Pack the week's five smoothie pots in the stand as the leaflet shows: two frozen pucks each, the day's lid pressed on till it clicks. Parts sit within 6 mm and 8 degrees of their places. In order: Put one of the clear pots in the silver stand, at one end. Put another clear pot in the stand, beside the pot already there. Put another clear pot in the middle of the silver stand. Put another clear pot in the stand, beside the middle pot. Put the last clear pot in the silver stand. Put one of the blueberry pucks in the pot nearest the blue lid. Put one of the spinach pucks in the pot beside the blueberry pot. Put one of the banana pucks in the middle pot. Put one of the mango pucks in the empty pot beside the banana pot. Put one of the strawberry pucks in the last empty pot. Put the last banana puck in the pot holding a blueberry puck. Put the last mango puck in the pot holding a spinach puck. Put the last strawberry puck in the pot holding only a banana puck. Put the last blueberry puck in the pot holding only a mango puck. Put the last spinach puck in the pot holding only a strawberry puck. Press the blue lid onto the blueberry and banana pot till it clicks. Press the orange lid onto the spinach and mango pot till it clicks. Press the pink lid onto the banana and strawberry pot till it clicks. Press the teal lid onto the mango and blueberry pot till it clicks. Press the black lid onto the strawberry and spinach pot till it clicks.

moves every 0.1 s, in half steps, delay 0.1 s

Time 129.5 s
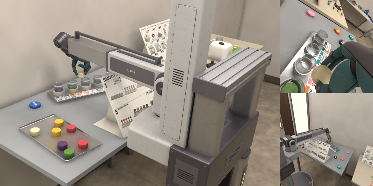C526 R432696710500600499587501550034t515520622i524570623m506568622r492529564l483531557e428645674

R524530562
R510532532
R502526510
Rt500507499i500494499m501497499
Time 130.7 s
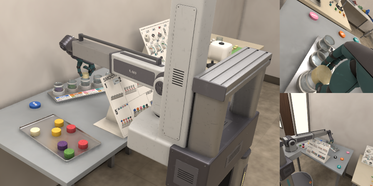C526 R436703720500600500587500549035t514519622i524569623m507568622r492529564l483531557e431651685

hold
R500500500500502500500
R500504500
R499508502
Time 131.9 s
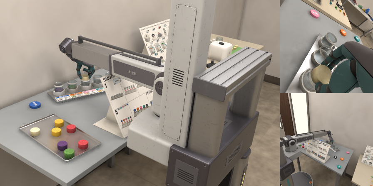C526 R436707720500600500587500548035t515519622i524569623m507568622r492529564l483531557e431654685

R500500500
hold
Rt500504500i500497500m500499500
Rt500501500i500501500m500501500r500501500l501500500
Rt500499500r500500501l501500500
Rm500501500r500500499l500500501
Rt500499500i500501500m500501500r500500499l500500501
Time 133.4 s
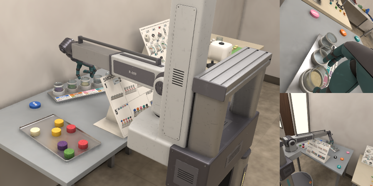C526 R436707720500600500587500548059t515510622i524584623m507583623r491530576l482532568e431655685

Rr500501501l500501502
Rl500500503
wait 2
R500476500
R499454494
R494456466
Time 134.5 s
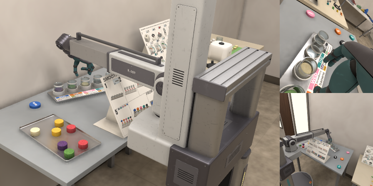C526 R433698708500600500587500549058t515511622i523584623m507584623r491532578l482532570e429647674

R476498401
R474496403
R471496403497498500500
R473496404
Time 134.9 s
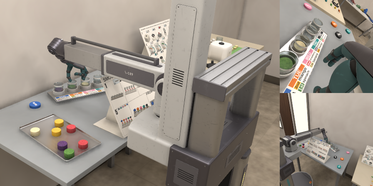C526 R428697686500600501587500550058t515511622i523584623m507584623r491532578l482532570e425646654

R474498406498498499500
R470500408
R468502408497498500500
R469500406
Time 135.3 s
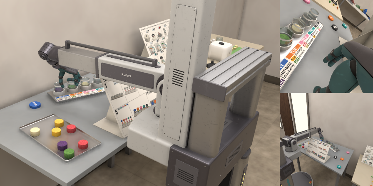C526 R422697665500600501586499551058t515511622i523584623m507584623r491532578l482532570e421646635

R472498406499498502500
R477502405500496500500
R488510409498496499500
R496522408497496500500
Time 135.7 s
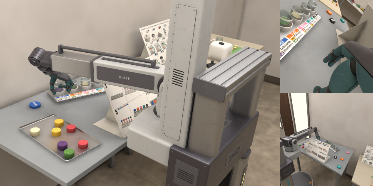C526 R416697645500600501585500553058t515511622i523584623m507584623r491532578l482532570e417646617

R503530409497496500500
R514540415497494500500
R520552423497492500500
R516572446
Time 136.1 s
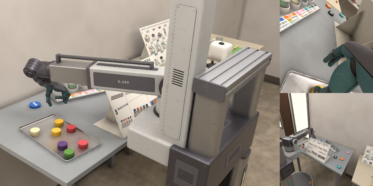C526 R416703624500600500583500556058t515511622i523584623m507584623r491532578l482532570e420651599

R511584468498498499500
R503566490
R500542500
R499520504
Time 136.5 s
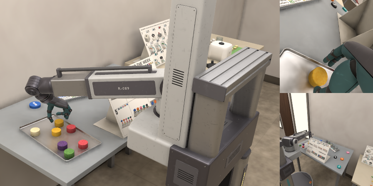C526 R419719616500600500581500559058t515511622i523584623m507584623r491532578l482532570e422664591

hold
hold
hold
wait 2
R502500504
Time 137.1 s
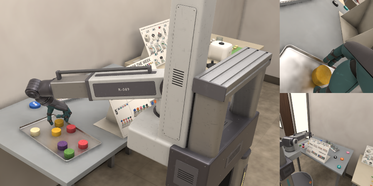C526 R419722616500600500581500559058t515511622i523584623m507584623r491532578l482532570e422666592

hold
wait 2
Rt500504500i500499500m500497500
Rt500505500i500497500m500495500
hold
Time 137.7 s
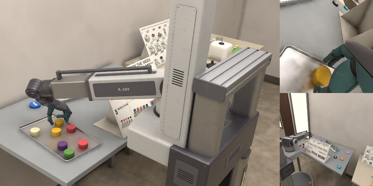C526 R419722616500600500581500559055t515513622i523584623m507582623r491532578l482532570e422666592

Rm500495500
Ri500497500m500495500
Rt500501500m500495500
Rt500502500m500495500
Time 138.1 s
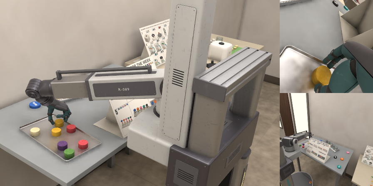C526 R419722616500600500581500559047t515516622i523580623m507576623r491532578l482532570e422666592

Rt500502500i500498500m500495500
Rt500503500i500498500m500495500
Rt500503500m499500500
Rt500499500i500496500m500501500
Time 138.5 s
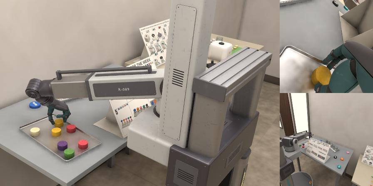C526 R419722616500600500581500559042t515517622i523578623m507571623r491532578l482532570e422666592

Ri500493500
hold
Ri500493500
Ri500493500
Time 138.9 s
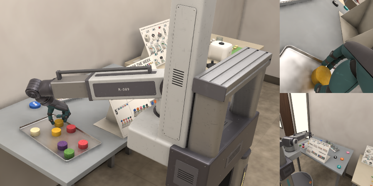C526 R419722616500600500581500559041t515516622i523571623m507573623r491532578l482532570e422666592

Ri500492500
Rt500507499i500497499m500497499
Rt501513498i500497499m500495499r500499496l501500497
Rt501514498l502499496
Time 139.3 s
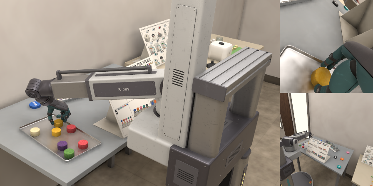C526 R419721616500600500581500559039t515516622i524568624m507571623r491532578l482532570e422666592

Rt502513498i499493499m500495499r500499496
Rt501510499r500499496l502500496
Ri499491499m499494499r500499496l502500496
Rt501509498r500499496
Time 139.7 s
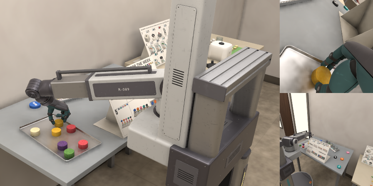C526 R419721616500600500581500559035t515519622i524568624m507570623r491530574l483531565e422666592

Rt501510498i499493499m500496499r500499496l501499496
hold
Rt501511498r500499496l500500497
R499488502r500499496
R497468500
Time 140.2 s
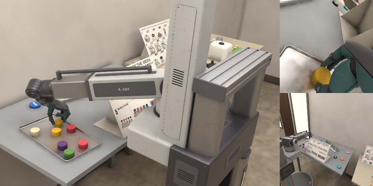C526 R419721616500600500581500559035t515518622i524567623m507569623r492529569l484531559e422666592

R499442504r500500496l500500499
R498422514
R493418533500502500500
R488426558500508500500t502513497r500500497
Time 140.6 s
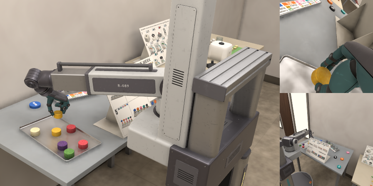C526 R418708618500600500581500558035t515518622i524567623m507569623r492529566l483531557e422656593

R488438576500512500500t502514497i499493498m499495498
R494456586500512500500t502515497
R504470589502510501500i499491498l501500500
R514482590502506501500
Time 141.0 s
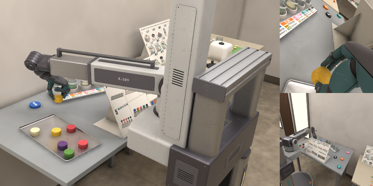C526 R416696634500600499586500552034t515519622i524567623m506569622r492528565l483531557e418645607

R524492590500504500500t501514497
R531496591500504500500
R535500592
R537504596503502500500
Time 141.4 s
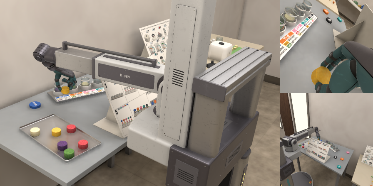C526 R422694653500600499587501549034t515519622i524567623m506569622r492528565l483531556e421643624

R537504596
R537502593
R537502590500502500500
R534502591
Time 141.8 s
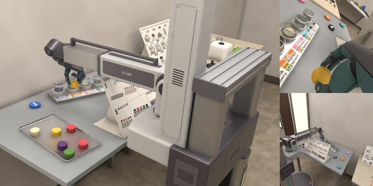C526 R430694674500600499588501548034t515519622i524567623m506569622r492528565l483531556e427643641

R534502591
R538500589503502500500
R541500589
R539498590
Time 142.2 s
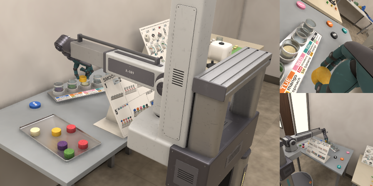C526 R438694693500600499589501546034t515519622i524567623m506569622r492528565l483531556e433644659

R537498590500502500500
R535498589
R533502588503502500500
R532506587503502500500
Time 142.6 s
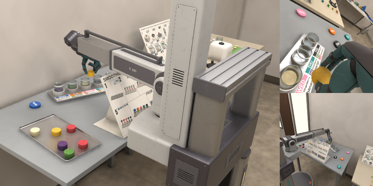C526 R446694713500600499589501545034t515519622i524567623m506569622r492528565l483531556e439643677

R530516582
R528528578500502500500
R519534558
R508532528
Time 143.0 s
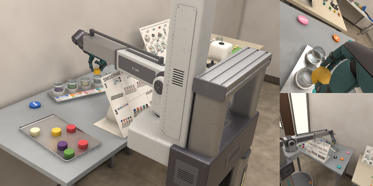C526 R453699730500600499590501544034t515519622i524567623m506569622r492528565l483531556e444646694

R501522506
Rt501512497i498492498m501496499
R498502499t501510498i498493498m501497499
Rr500501498
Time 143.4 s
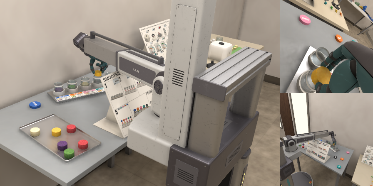C526 R453703732500600499590501544034t515519622i524567623m506569622r492528565l483531556e445651697

Ri499494499l500500501
hold
hold
R498500499
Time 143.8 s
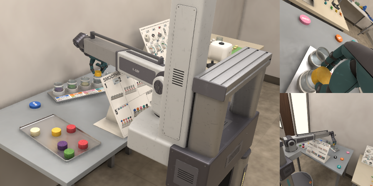C526 R453703732500600500590501544034t515519622i523568623m507569622r492529564l483531557e445651697

hold
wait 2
R500502500
R499506502
R499508504503500500500
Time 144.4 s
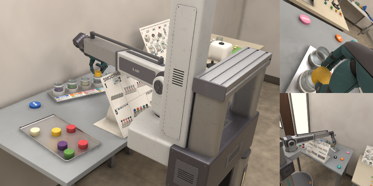C526 R453703732500600500590501544034t515519622i524568623m507569622r492529564l483531557e445651697

R499508504
R499508502
R500508500
R500508500
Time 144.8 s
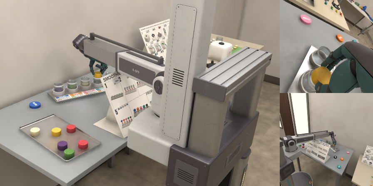C526 R453705732500600501590500544034t515519622i524568623m507569622r492529564l483531557e444653697

R499510502
R499508502
hold
hold
